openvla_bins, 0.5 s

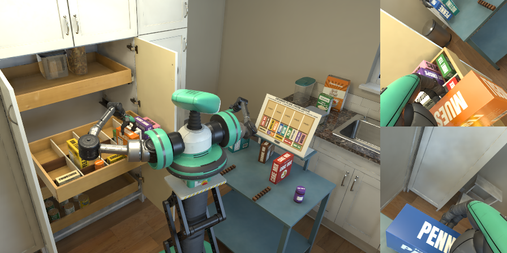R 275 -21 2320, -5 93 35, -70 -28 65, 47, tips 15 16 125, 24 78 126, 7 78 125, -10 43 56, -22 41 51. L -373 32 1844, -25 80 54, -70 24 -67, 47, tips 15 -17 124, 24 -79 125, 6 -78 125, -10 -43 56, -22 -42 51. Base. Camera 2153, 4 -86 -50

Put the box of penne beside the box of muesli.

63 119 65 130 89 105 85 128 128 128 128 128 128 128 128 128 128 128 128 128 128 128 128 128 128 129 86 102 85 128 128 128 128 128 128 128 128 128 128 128 128 128 128 128 128 128 128
